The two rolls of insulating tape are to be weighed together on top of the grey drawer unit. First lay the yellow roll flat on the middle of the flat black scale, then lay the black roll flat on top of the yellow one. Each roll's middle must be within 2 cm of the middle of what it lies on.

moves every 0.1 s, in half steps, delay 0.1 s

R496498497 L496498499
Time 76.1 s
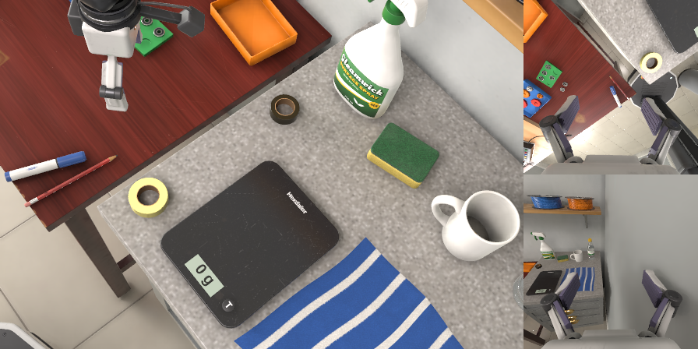C566 R502592174584521551553491416096e396530138 L467665359500600500491500400096e398592392

L496504489503494494500
L496512475508484489500
L496518465511476484500
L497518463511474482500
L497518463512476478500
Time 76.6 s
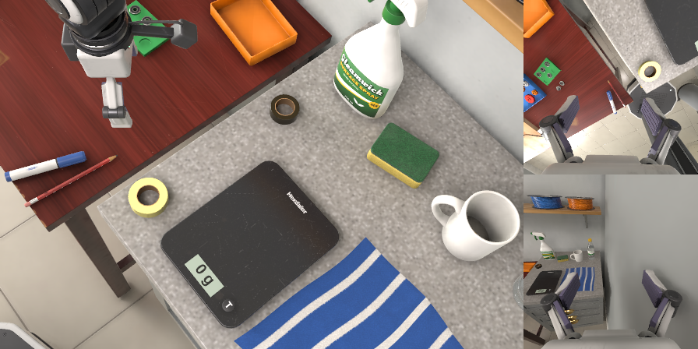C566 R502592174584521550553491416096e396529138 L467669352511599510509509401096e402586390

L497518463512476476480
L499520461511480475500
L499520461511484475500
R498500498 L497520461510488477500
L497520459509492481500
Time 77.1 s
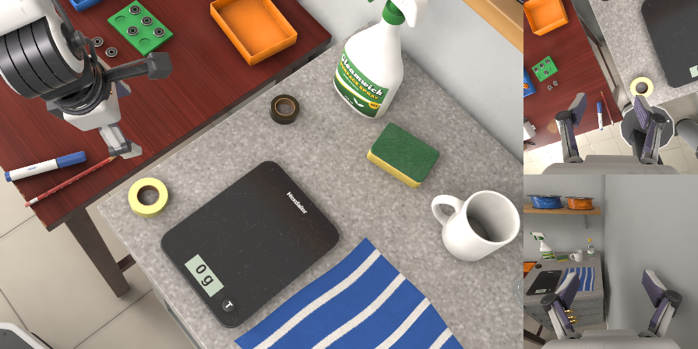C566 R502592174584521550553491416096e396529138 L467674344528593522526515405076e419569377

L497522459507492483500
L498524457503492482500
L498526457497488481500
L500528457491484480500
L501532460487482483500
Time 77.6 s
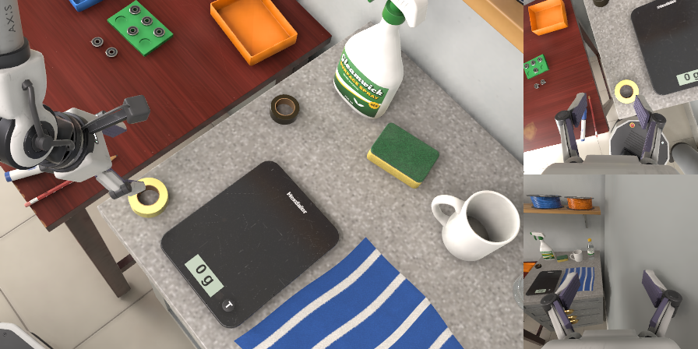C566 R502592174584521550553491416096e396529138 L468682332540587527541510409076e445563351

L502534464482482487500
L501526474485486491500
L500512490
L498502498
hold
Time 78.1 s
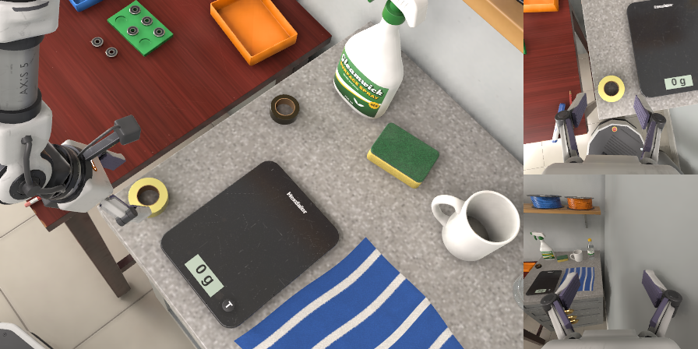C566 R502592174584521551553491416096e396529138 L468687327543587524548501412076e453566340

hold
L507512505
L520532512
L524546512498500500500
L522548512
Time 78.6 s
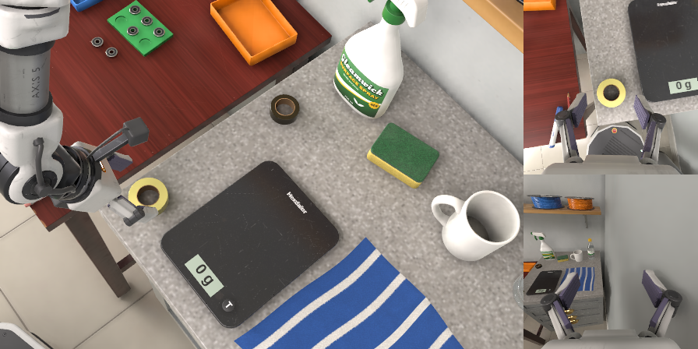C566 R502592174584521551553491416096e396529138 L472693329543587524548500412076e456572340

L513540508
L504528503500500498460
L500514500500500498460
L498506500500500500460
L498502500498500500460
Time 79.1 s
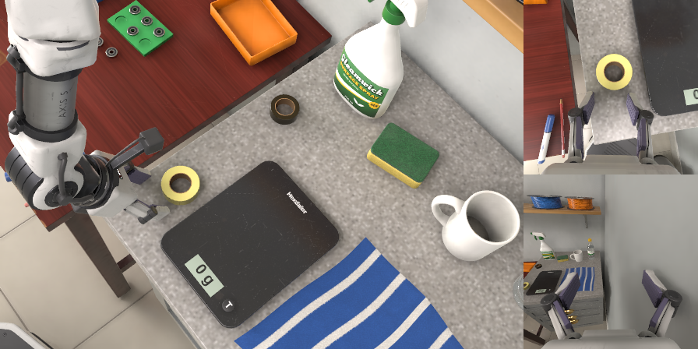C566 R502592174584521551553491416096e396529138 L474700330543587524548500412030e460578339

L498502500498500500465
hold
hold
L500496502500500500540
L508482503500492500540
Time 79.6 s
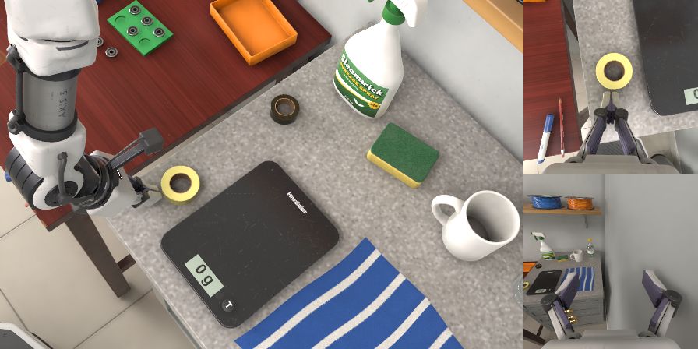C566 R502592174584521551553491416096e396529138 L474700330543587523549499413006e460578339

L517468507500482500540
L527470509502480500540
L533480510502482500530
L521490506500488500500
hold
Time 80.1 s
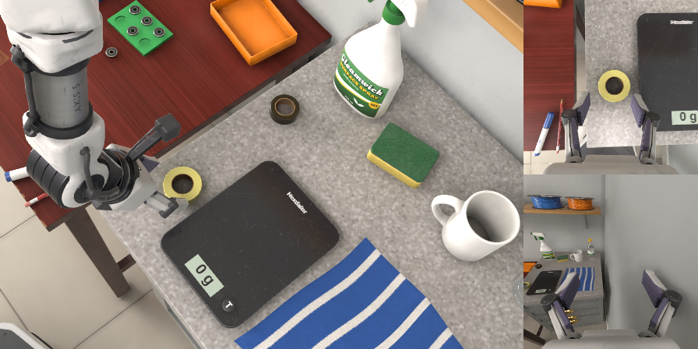C566 R502592174584521551553491416096e396529138 L481695332539587529561500421068e459571334

L500498502
hold
L498500500
L502506502
L507514505
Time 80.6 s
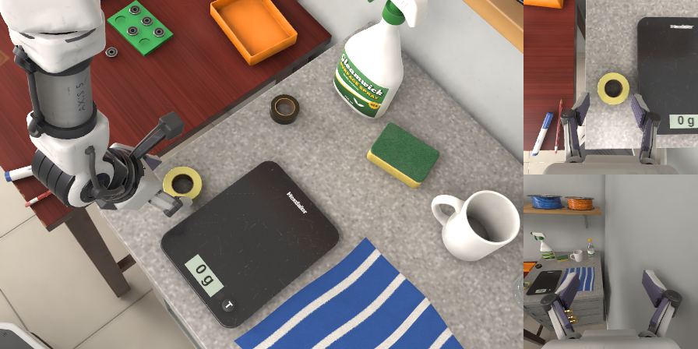C566 R502592174584521551553491416096e396529138 L481695332539587530561500421068e459571334

L511520506
L513522508
L514516513
L514510515500500500460
L510504510500500500460
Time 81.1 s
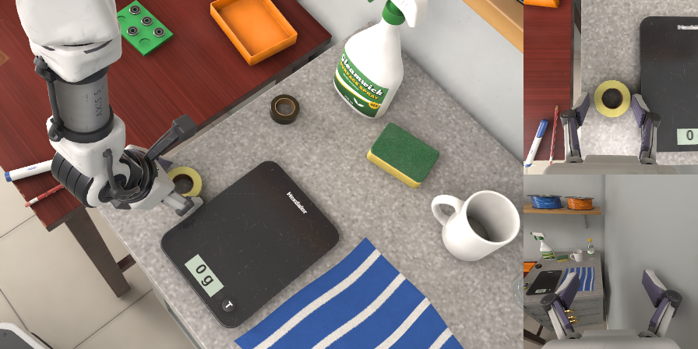C566 R502592174584521551553491416096e396529138 L485700335538587530561500421068e461576335

L505500505500500500460
L500498502500500500460
L498498500500500498490
L498500500500500498490
L498500500500500500490
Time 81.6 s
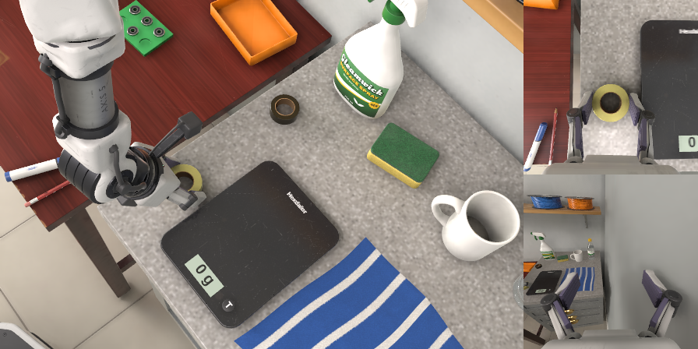C566 R502592174584521551553491416096e396529138 L486701336539587530561500421057e461576336

hold
hold
hold
L498476500
L502450498500502500500
L517432487500510500500
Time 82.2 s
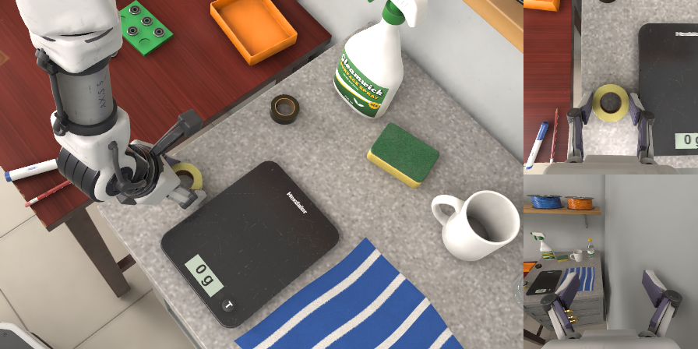C566 R502592174584521551553491416096e396529138 L486696335539587529560500420057e458572337

L534428470500518500500
L558446449500526500500
L574474438500530500500
L581496433500532500500
L576508437498530498500
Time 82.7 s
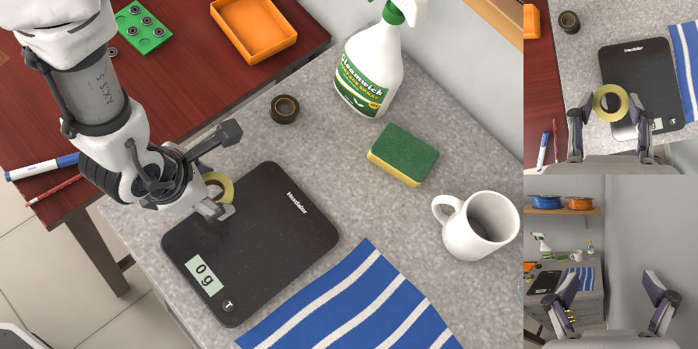C566 R502592174584521550553491416096e396529138 L504685321544588519538501408057e458562322

L562514450498522498500
L541516465498514498500
L520510481498508500500
L505502495
hold
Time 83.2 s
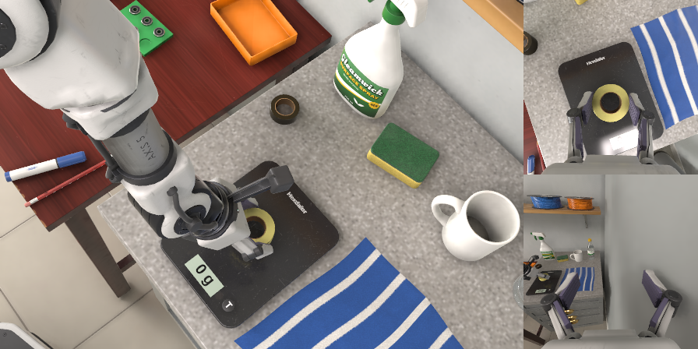C566 R502592174584521551553491416096e396529138 L512688314546588515530500405057e462566312

hold
hold
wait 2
L496498501
hold
hold
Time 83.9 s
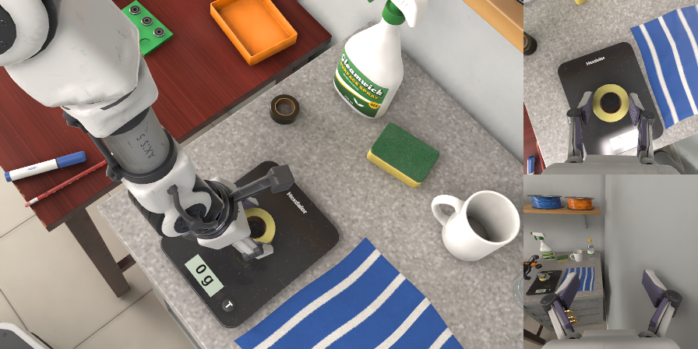C566 R502592174584521551553491416096e396529138 L512688314546588515530500405057e462566313

hold
L498512502
L498524502
L498528502500500498500
L498524500
L496518499
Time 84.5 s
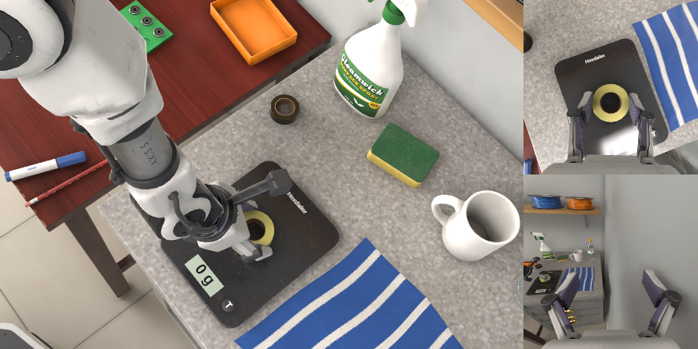C566 R502592174584521551553491416096e396529138 L512693314546587515530500405057e464571312

L498512502
L498510502
L498508502500500500522
hold
hold
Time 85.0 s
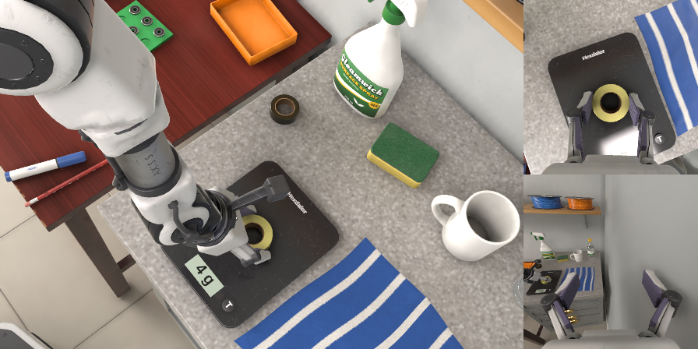C566 R502592174584521551553491416096e396529138 L512696314547587515530500405072e465573312

hold
hold
hold
L499472508
L500446522
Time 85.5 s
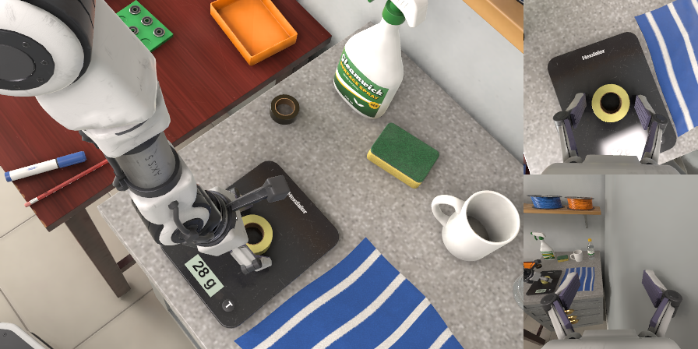C566 R502592174584521551553491416096e396529138 L512696315546587515530500405079e465571313

L503438553500498498500
L505446584501494494500
L507462605501492492500
L510480614503490492500
L512492616505488493500
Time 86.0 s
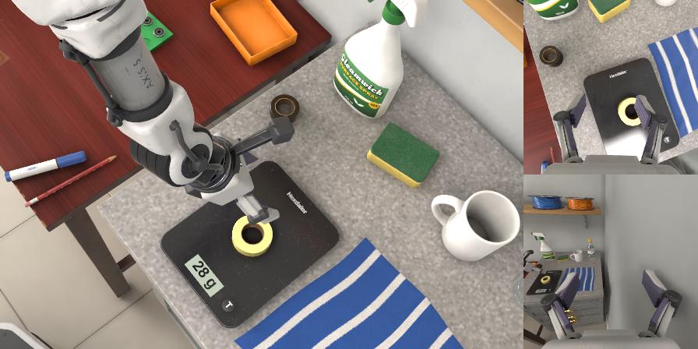C566 R502592174584521551553491416096e396529137 L514683334550585517533499406079e454566338

L512498616505488493500
L512504612506490491500
L514510604506492491500
L513520584503492494500
L512524557503494496500
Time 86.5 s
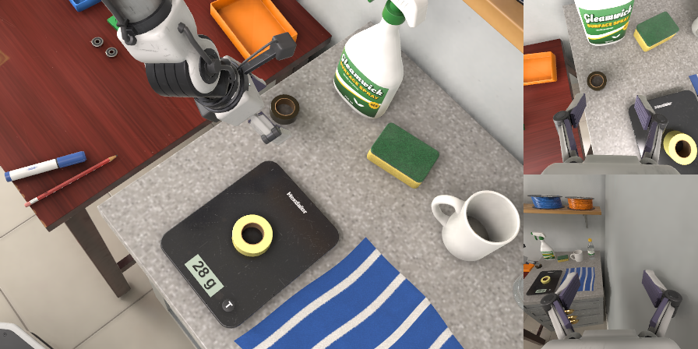C566 R502592174584521551553491416096e396529138 L518685364554581524542499409079e446575358

L508516526
hold
L498498500
hold
hold
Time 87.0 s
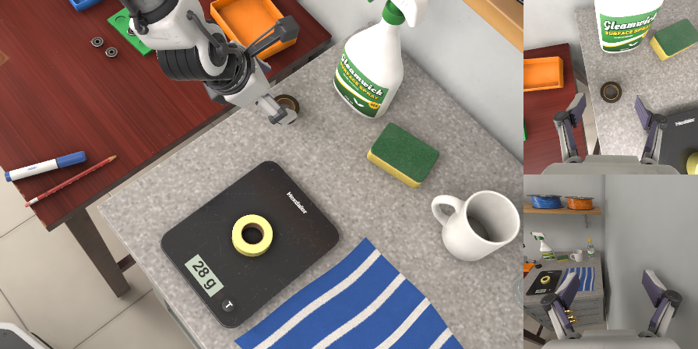C566 R502592174584521551553491416096e396529138 L520687368554580525543500410079e447578359

hold
L500496498
L501496496
hold
hold
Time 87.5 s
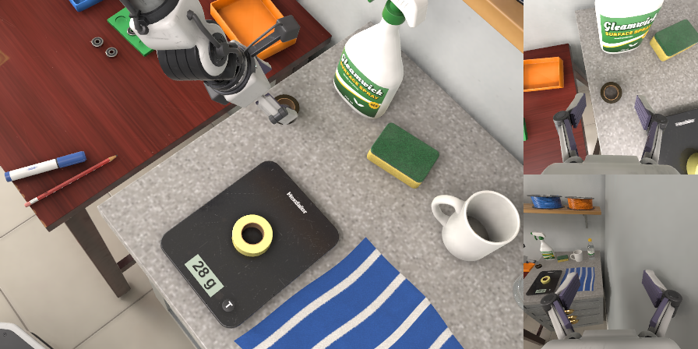C566 R502592174584521551553491416096e396529138 L520687368554580525543500410079e447577358

hold
L508518503
L519538509
L521548510
L515544507
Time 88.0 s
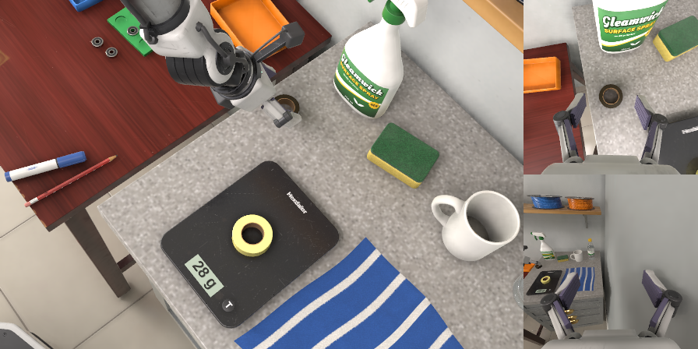C566 R502592174584521550553491416096e396529138 L523694369554581525543500410079e452583355

L508534503
L500520500500500498460
L498508500500500498460
L498502500500500500460
L498500500500500500460
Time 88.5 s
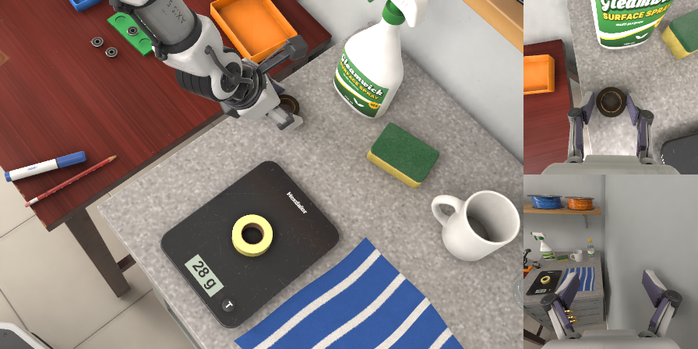C566 R502592174584521551553491416096e396529138 L525700370554580525543500410047e456588353

L498500500500500500490
L498500500500500500490
L498500500500500500490
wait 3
L496476497
L496452491
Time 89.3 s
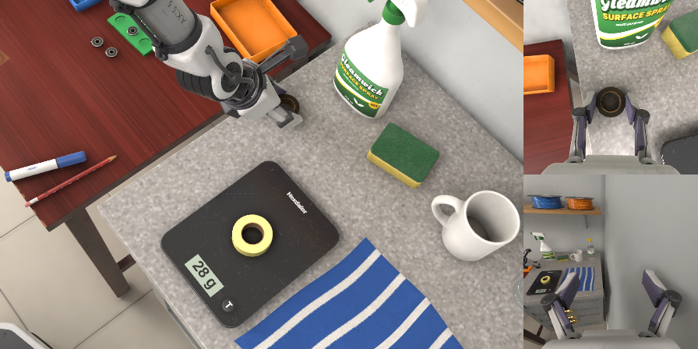C566 R502592174584521551553491416096e396529138 L525697370554580525543499410047e455587353

L492428474500502500500
R494498497 L486418455502504500500
L480428429502504500500
L478448411500506500500
L478470398500508500500
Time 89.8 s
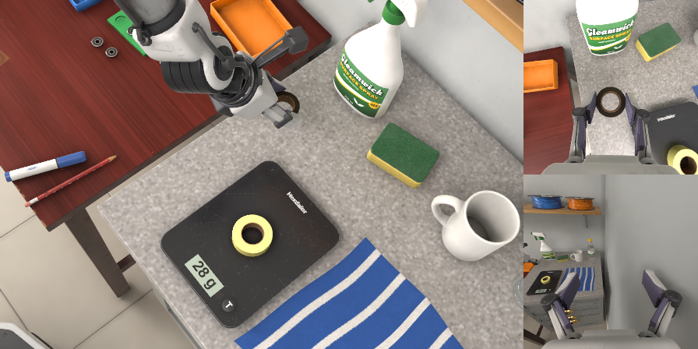C566 R502592174584521551553491416096e396529138 L521680353555580524539500408047e450571351

L477488392500508502500
L473498391500508502500
L472502393498510500500
L472508393498510500500
L473512400498508500500
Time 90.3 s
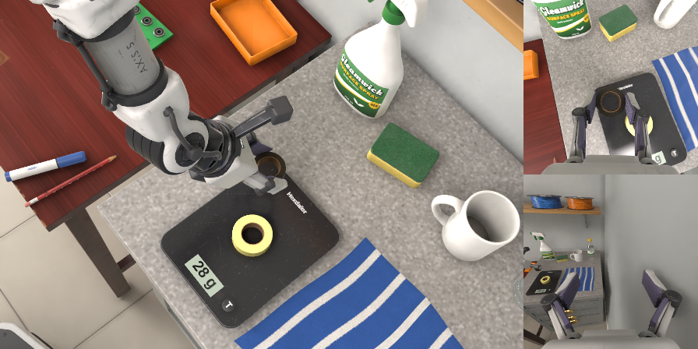C566 R502592174584521550553491416096e396529138 L514681325557580520533501405047e457563327

L478514417498506500500
L482514440
L490510468
hold
hold
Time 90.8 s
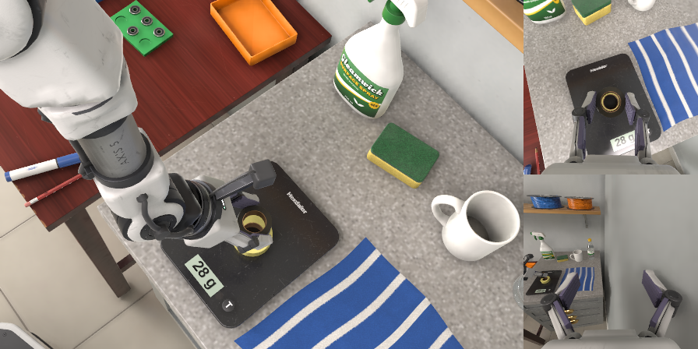C566 R502592174584521551553491416096e396529138 L511683314557580518531500405047e461563311

hold
hold
hold
L500510500
L500522502
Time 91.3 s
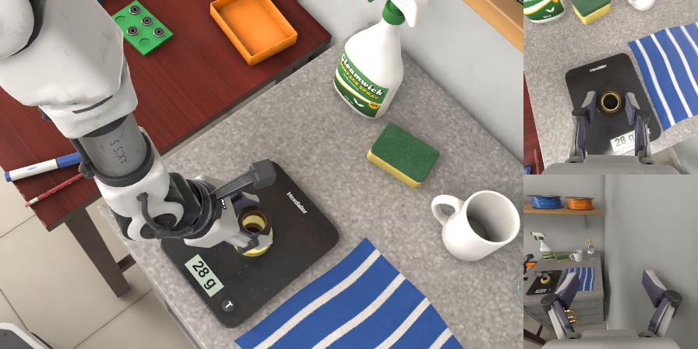C566 R502592174584521551553491416096e396529137 L512684314557580518531500405047e461564311

L500526502
L498522502
L498518500
L498514500
L498510502
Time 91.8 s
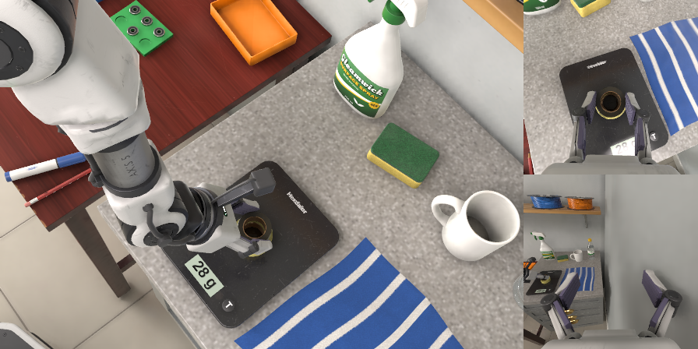C566 R502592174584521551553491416096e396529138 L512690315557580518531500405047e464570311

L498506502500500500522
hold
hold
hold
hold
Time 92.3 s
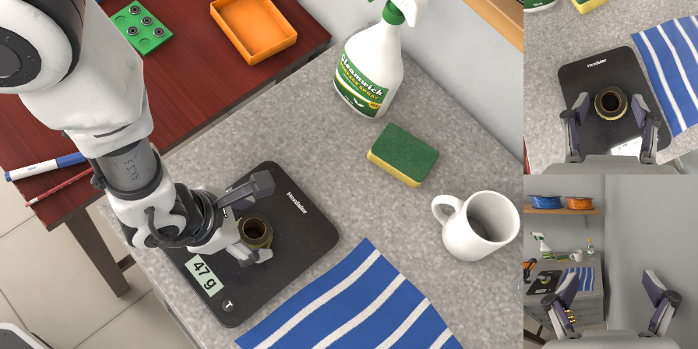C566 R502592174584521551553491416096e396529138 L512691315557580518531500405069e464571311

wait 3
L498498502
hold
hold
L487474504
L474450510500500500527
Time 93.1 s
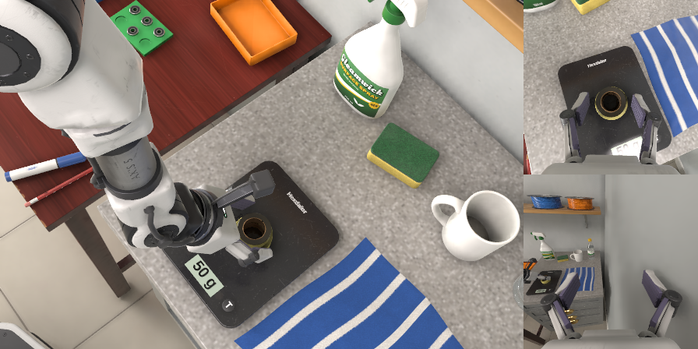C566 R502592174584521551553491416096e396529138 L511689315557580518531500405069e463569311

L452434520
L432434528
L420442536
L422454539
L435468533
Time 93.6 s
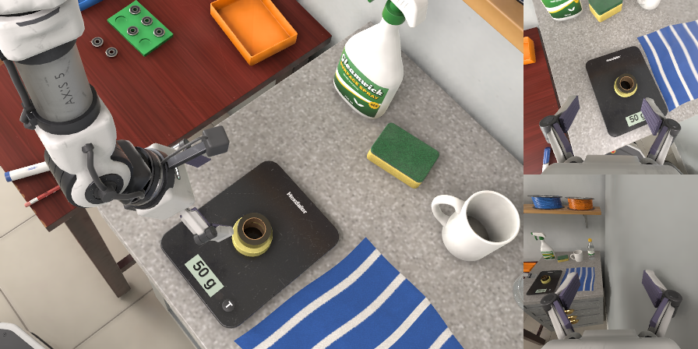C566 R502592174584521551553491416096e396530137 L494673322557580518530499405096e450555332

L453480524
L473490513
hold
hold
hold
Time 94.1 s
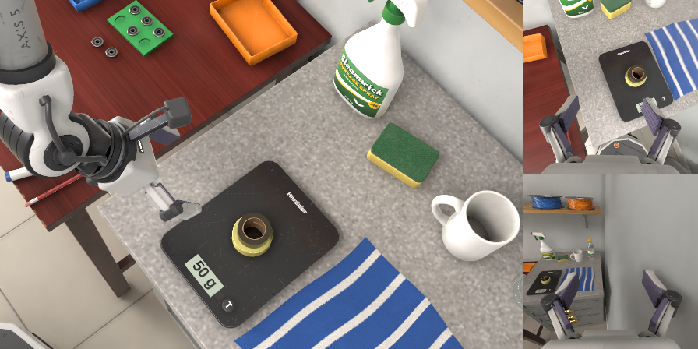C566 R502592174584521551553491416096e396529138 L488671326557580518531500405096e444554342

hold
hold
hold
hold
hold
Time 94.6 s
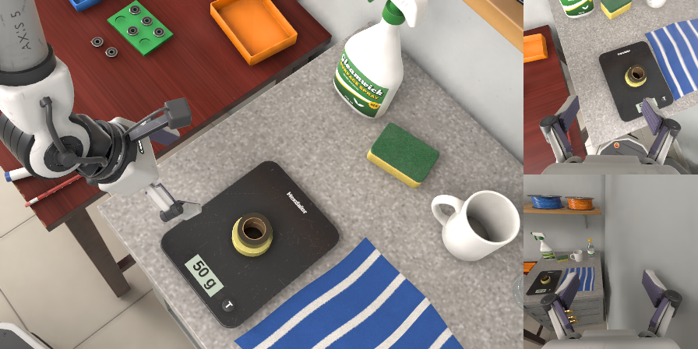C566 R502592174584521551553491416096e396529138 L488671326557580518531500405096e444554341

hold
hold
hold
hold
hold
